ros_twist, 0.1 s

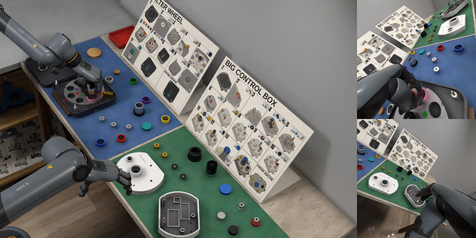R 465 -317 1073, 0 0 -100, 100 0 0, 96, tips 17 -13 122, 29 106 123, 6 107 125, -18 107 121. L 550 228 917, 0 0 -100, -90 43 0, 2, tips 17 -33 124, 25 -59 125, 6 -44 75, -13 -40 67. Base. Camera 291 -1117 2180, 30 64 -71, 93 -35 8

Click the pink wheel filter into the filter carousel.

right_twist: {linear: {x: 0.000, y: 0.000, z: 0.000}, angular: {x: 0.00, y: 0.00, z: 0.00}}
right_gripper: {position: 0.096}
right_thumb: {thumb_x: 0.000, thumb_y: 0.000, thumb_z: 0.000}
right_index: {index_x: 0.000, index_y: 0.000, index_z: 0.000}
right_middle: {middle_x: 0.000, middle_y: 0.000, middle_z: 0.000}
right_ring: {ring_x: 0.000, ring_y: 0.000, ring_z: 0.000}
left_twist: {linear: {x: 0.000, y: 0.000, z: 0.000}, angular: {x: 0.00, y: 0.00, z: 0.00}}
left_gripper: {position: 0.002}
left_thumb: {thumb_x: 0.000, thumb_y: 0.000, thumb_z: 0.000}
left_index: {index_x: 0.000, index_y: 0.000, index_z: 0.000}
left_middle: {middle_x: 0.000, middle_y: 0.000, middle_z: 0.000}
left_ring: {ring_x: 0.000, ring_y: 0.000, ring_z: 0.000}
cmd_vel: {linear: {x: 0.000, y: 0.000}, angular: {z: 0.00}}
